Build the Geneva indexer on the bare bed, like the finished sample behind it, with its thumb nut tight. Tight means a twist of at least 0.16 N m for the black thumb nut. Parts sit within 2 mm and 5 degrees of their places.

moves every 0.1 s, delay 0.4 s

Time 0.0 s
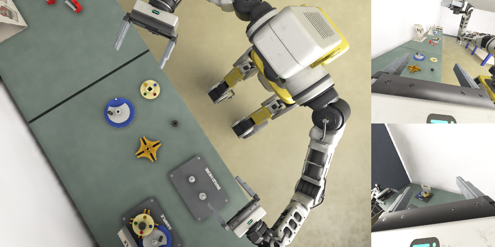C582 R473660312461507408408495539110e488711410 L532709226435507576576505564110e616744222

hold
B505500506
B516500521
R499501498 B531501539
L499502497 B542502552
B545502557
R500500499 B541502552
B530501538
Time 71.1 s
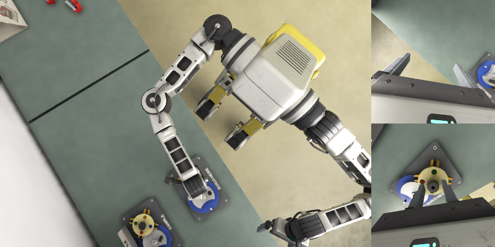C582 R511762229500600500470500595042e480711295 L584750180480590460410500544110e662716223

R500500500500446500500
R500500500500446500500
R500500500500446500500
R500500500500447501500
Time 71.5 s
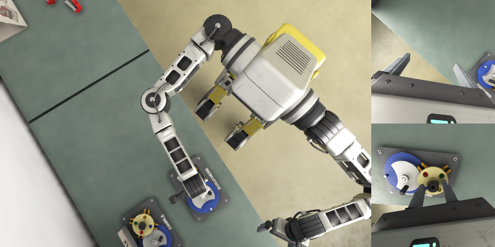C582 R511762229500600500411500545042e480710295 L584750180480590460410500544110e662716223

R500500500500447501500
R501500500501446500500
R500500500501446500500
R500500500500446500500
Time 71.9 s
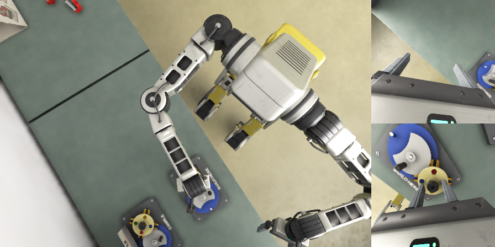C582 R511762229500600500405500469042e480709295 L584750180480590460410500544110e662716223

R500500500500446500500
R500500500500446500500
R500500499500447500500
R500500500500447500500
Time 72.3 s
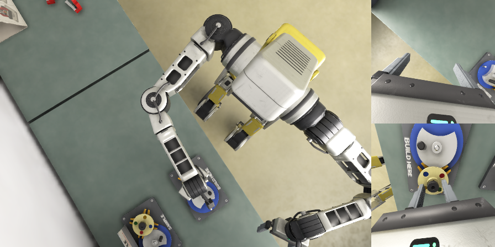C582 R511762229499600500456500410042e480708294 L584750180480590460410500544110e662716223

R500500500501446500500
R500500500501446500500
R500500500500446500500
R500499500500446500500
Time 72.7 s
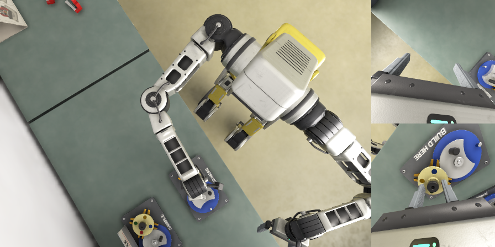C582 R511762229500600500532500405042e480707295 L584750180480590460410500544110e662716223

R500499500500447500500
R500500500500448500500
R500501500500457500500
R500500500500471500460
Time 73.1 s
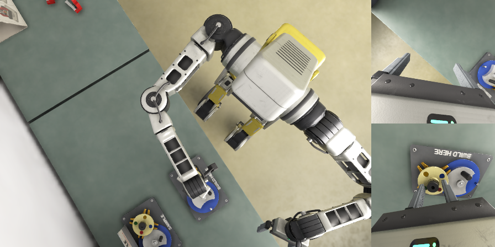C582 R511762229500600500590500457042e480706294 L584750180480590460410500544110e662716223

R500500500500495500460
R500500500500517500463
R500500500500536500500
R500500500500549500500
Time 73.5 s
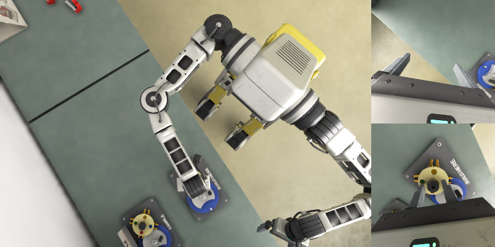C582 R511762229500600500599500517037e480706295 L584750180480590460410500544110e662716223

R500500500500554500500
R500500500500554500500e501505499
R500500500500554500500
R500500500500555500500
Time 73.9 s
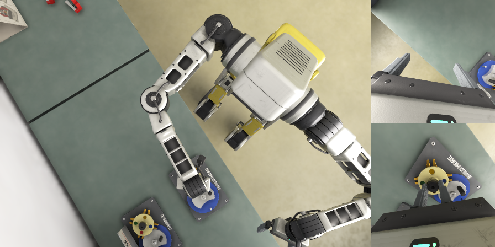C582 R511762229500600500596500472027e480706294 L584750180480590460410500544110e662716223

R500500500500555500500
R500500500499554500500
R500500500499554500500
R500500500500555500500
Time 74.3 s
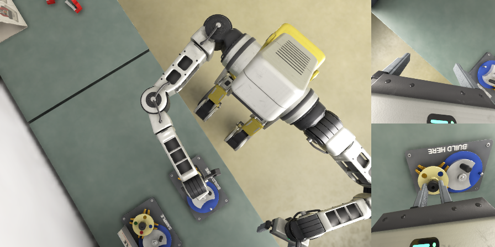C582 R511762229500600500547500412027e480708294 L584750180480590460410500544110e662716223

R500500500500555500500
R500500499499554500500
R500500499499554500500
R500500499499555500500
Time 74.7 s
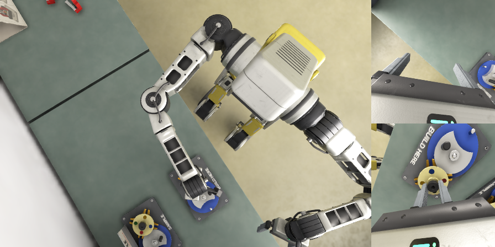C582 R511762229500600500469500405027e480708294 L584750180480590460410500544110e662716223

R500500499499555500500
R500500499499554500500
R500500499500554500500
R500500499500555500500
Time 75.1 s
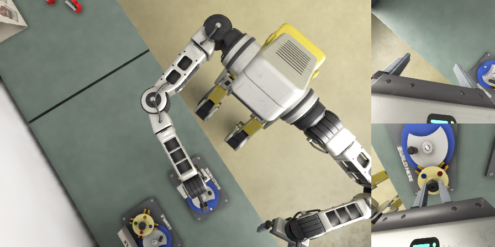C582 R511762230500600500410500456027e480709295 L584749180480590460410500544110e662716223

R500500499499555501500
R500500499499554501500
R500500499500554500500e501505500
R500500499500554500500
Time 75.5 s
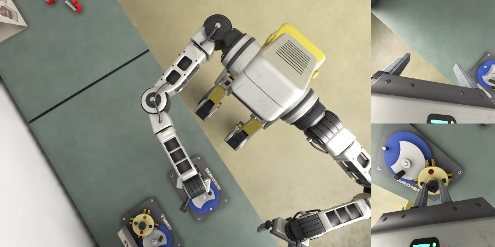C582 R511762230500600500406500534027e480710295 L584749180480590460410500544110e662716223

R500500500500547500500
R500500500500537500500
R500500499500522500500
hold
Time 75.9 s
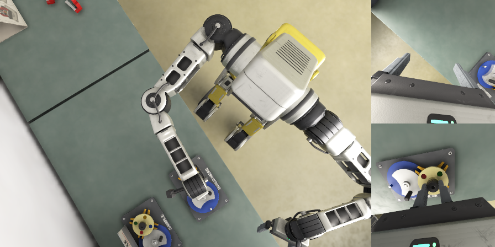C582 R511762229500600500457500590028e481711294 L584750180481590460410500544110e662716223

hold
hold
R500500500499501500523
hold
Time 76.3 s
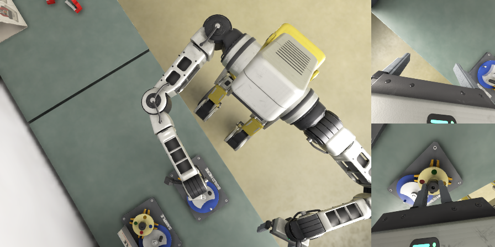C582 R511762229499600500489500599027e481712294 L584749180481590460410500544110e662716223

R500500500500501500500
hold
R500497500
R500491500
R501484502498498501500
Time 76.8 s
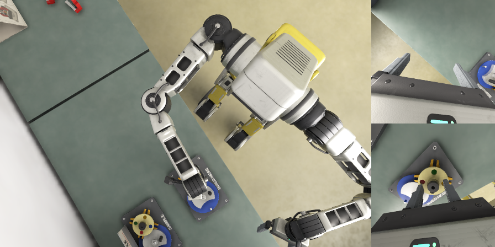C582 R511762229499600499490501600050e480712295 L584750180480590460410500544110e662716223

R501477505496495502500
R500475510492490503500
R501478514489486505500
R502481517486484506500
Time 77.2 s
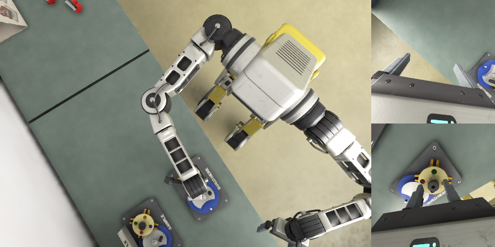C582 R511760229499600499490501600050e480710295 L584750180480590460410500544110e662716223

R503482517485482506500
R503482517486482506500
R503482517486483506500
R503485514488486505500
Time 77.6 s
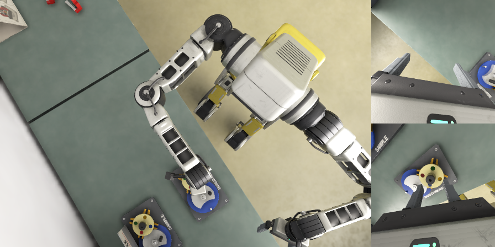C582 R511750234495599485474513596050e472706302 L584750180480590460410500544110e662716223

R502490510492490504500
R501495505496494502500
R501498502
hold
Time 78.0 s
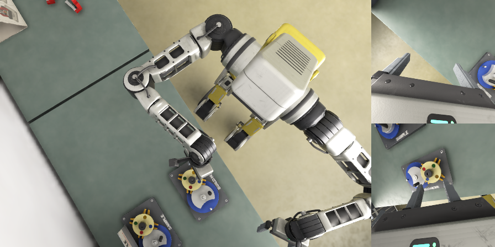C582 R513742241493592462449529581050e465704312 L584750180480590460410500544110e662716223

R500500500
hold
hold
hold
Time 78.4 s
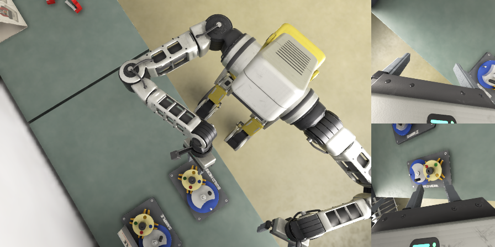C582 R513740243494590457443532575050e464704314 L584750180480590460410500544110e662716223

hold
hold
hold
hold
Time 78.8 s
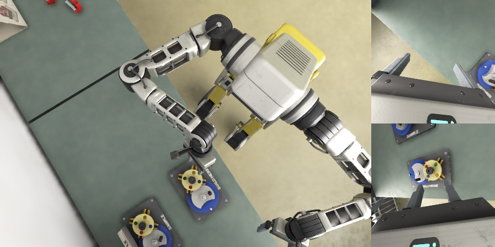C582 R513740243494590457443532575050e464704314 L584750180480590460410500544110e662716223

hold
hold
hold
hold
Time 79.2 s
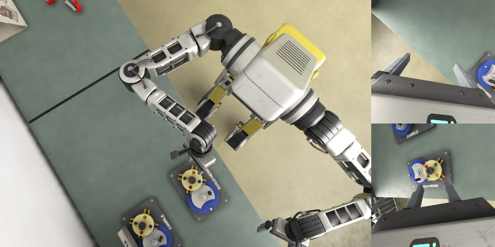C582 R513740243494590457443532576050e464704314 L584750180480590460410500544110e662716223

done
